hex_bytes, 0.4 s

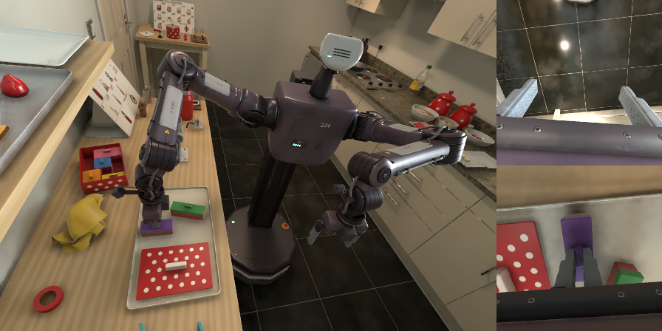R -185 679 439, 0 100 0, -22 0 98, 9. L 356 595 376, 0 100 0, 100 0 2, 110. Base. Camera 739, 11 66 75, 99 -17 0

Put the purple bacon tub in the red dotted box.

81482951C8047FA82DFF3800800800800800800000800800800
